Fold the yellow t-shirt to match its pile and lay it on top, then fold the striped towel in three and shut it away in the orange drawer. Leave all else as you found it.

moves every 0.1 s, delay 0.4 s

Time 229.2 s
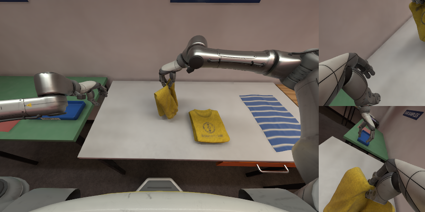C550 R510595365500600500404499528001t516538635i526554636m508555637r488552631e613542317 L420607351502600508474509404049t513482634i525417635m507416635r489416632e349539262 E500550

R508495497501513500500t504533486
R507496497501513500500t504533486
R507497497500513500500t504533486
R507498497500514500500t504533486e501500499
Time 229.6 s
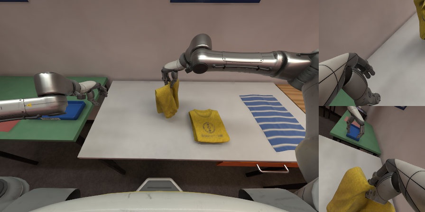C550 R513592364500600500413500550000t516538635i526554636m508555637r488552631e616541315 L420607351502600508474509404049t513482634i525417635m507416635r489416632e349539262 E500550

R506498497500514500500t504533486e499498500
R506498497500514500500t504533486e501501500
R506499497500514500500t504533486
R506499497500514500500t504533486
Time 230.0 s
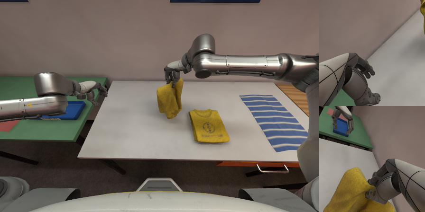C550 R516591364500600501425499566000t516538635i526554636m508555637r488552631e618542313 L420607351502600508474509404049t513482634i525417635m507416635r489416632e349539262 E500550

R506499497500513499500t504532486
R506499497500513499500t504532486
R505499497500514500500t504532486
R505499497500514500500t504532486
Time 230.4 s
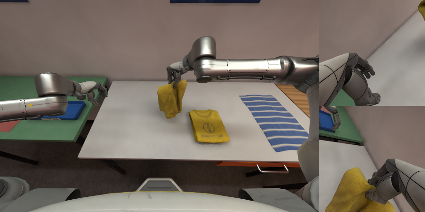C550 R518591363500600500438499578000t516538635i526554636m508555637r488552631e619542313 L420607351502600508474509404049t513482634i525417635m507416635r489416632e349540262 E500550

R505499497500514500500t504532486
R505499497500513499500t504532486
R505500497500513499500t504532486
R505499497500514500500t504532486
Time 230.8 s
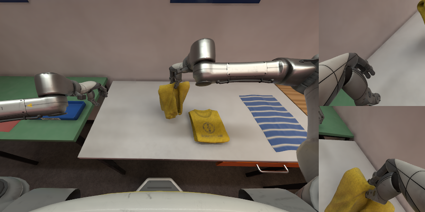C550 R520591362500600500457500590000t516538635i527554636m508555637r488552631e618544313 L420607351502600508474509404049t513482634i525417635m507416635r489416632e349540262 E500550

R505499497500514500500t504532486
R504499497500513499500t504532486e493497507
R503499497500511499500t504532486
R502499498500509500500t504532486
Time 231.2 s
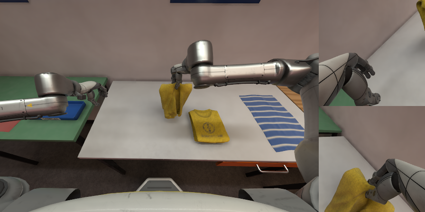C550 R522591361500600500476500597000t516538635i527554636m508555637r488552631e616544315 L420607351502600508474509404049t513482634i525417635m507416635r489416632e349540262 E500550

R502499498500506500500t504532486
R502499498500504500500t504532486
Rt504532486
Rt504532486
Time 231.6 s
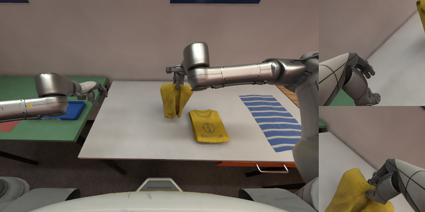C550 R524591361500600500492500600000t516538635i527554636m508555637r488552631e613544317 L420607351502600508474509404049t513482634i525417635m507416635r489416632e349540262 E500550

R501499499t504532486
Rt504532486
Rt504532486
Rt504532486
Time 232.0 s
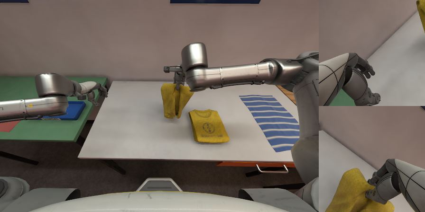C550 R524591360500600500501500600000t516539635i527554636m508555637r488552631e612544317 L420608351502600508474509404049t513482634i525417635m507416635r489416632e349540262 E500550

Rt504532486
Rt504532486
R499499501t504532486
R496499506t504532486
R492500511t504532486
R488501515t504532486
R486503518t504532486
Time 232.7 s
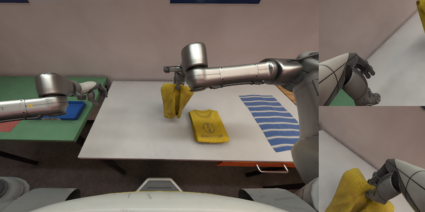C550 R524591360500600500501500600000t516539635i527554636m508555637r488552631e612544317 L420608351502600508474509404049t513482634i525417635m507416635r489416632e349540262 E500550

R485505520t504532486
R485507518t504532486
R486509514t504532486
R489511508501499500500t504532486
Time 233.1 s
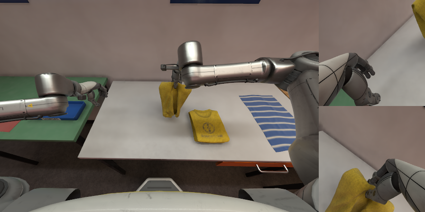C550 R521592365500600500501500600000t516539635i527554636m508555637r488552631e608545320 L420608351502600508474509404049t513482634i525417635m507416635r489416632e349540262 E500550

R491513503502499500500t504532486
R492517500503500500500t504532486e492512503
R493522499504500501500t504532486e493515502
R495524498504500501500t504532486e494518501
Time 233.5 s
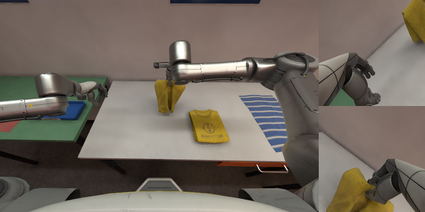C550 R514595373500600500501500600000t516539635i527554636m508555637r488552631e601548324 L420608351502600508474509404049t513482634i525417635m507416635r489416632e349540262 E500550

R498524496504500500500t504532486e498519499
R500522493504500500500t504532486e500518498
R501521487504500500500t504532486e501518497
R501519482504500501500t504532486e502518496
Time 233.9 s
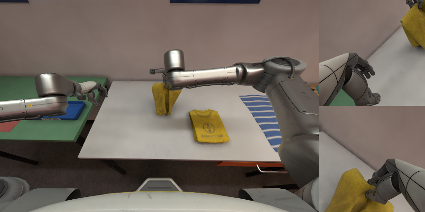C550 R510603374501600503500497600000t516539635i527554636m508555637r488552631e598552325 L420608351502600508474509404049t513482634i525417635m507416635r489416632e349540262 E500550

R501519479503500500500t504532486e502518496
R501519478503500500500t504532486e501518496
R501519479503500500500t504532486e500517496
R501518480503500500500t504532486
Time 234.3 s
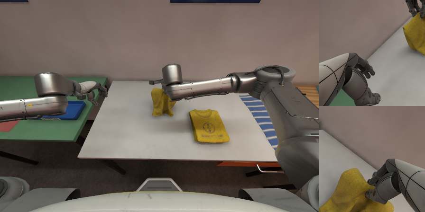C550 R509612372501600508500492600000t516539635i527554636m508555637r488552631e597559324 L420607351502600508474509404049t513482634i525417635m507416635r489416632e349540262 E500550

R501518481502500500500t504532486
R501519481502500500500t504532486
R500518482502500500500t504532486
R501519481t504532486
